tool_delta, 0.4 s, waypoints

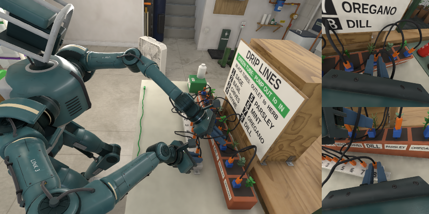R 176 582 402, 77 56 32, 39 0 -92, 11. L 265 513 440, 75 56 -34, -42 1 -91, 11. Base. Camera 1435, 4 64 77, 100 -6 0

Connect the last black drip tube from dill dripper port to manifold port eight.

R484500510500499501489 L485500511500499500489 B500500500
